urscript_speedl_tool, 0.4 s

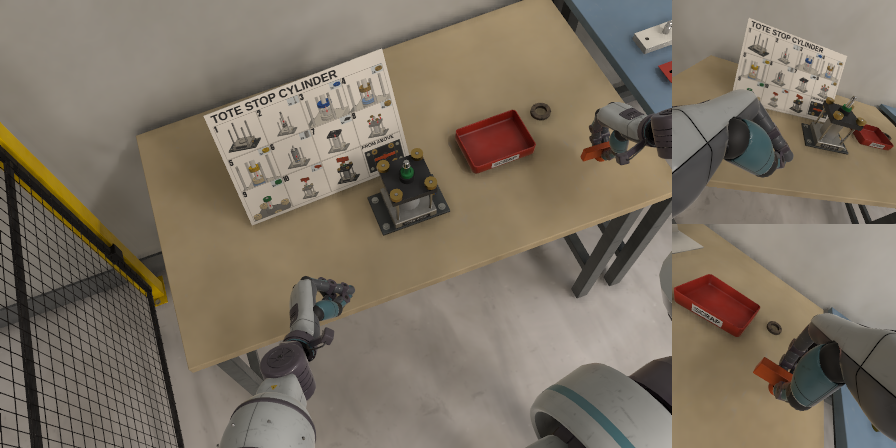R 448 1259 793, -2 100 5, -31 -5 95, 9, tips 21 41 153, 29 71 154, 6 71 155. L -129 1206 457, 64 64 42, 55 0 -83, 0, tips 12 -55 151, 27 -55 152, 9 -54 92. Base. Camera 1350, -11 89 45, 99 12 0

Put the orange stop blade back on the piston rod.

speedl(in_tool([0.182, 0.034, -0.130, 0.00, 0.00, 0.00]), a=5) # right
rq_move(255) # right
set_thumb([0.000, 0.000, 0.000]) # right
set_index([0.000, 0.000, 0.000]) # right
set_middle([0.000, 0.000, 0.000]) # right
speedl(in_tool([0.000, 0.000, 0.000, 0.00, 0.00, 0.00]), a=5) # left
rq_move(255) # left
set_thumb([0.000, 0.000, 0.000]) # left
set_index([0.000, 0.000, 0.000]) # left
set_middle([0.000, 0.000, 0.000]) # left
set_base([0.000, 0.000, 0.000])
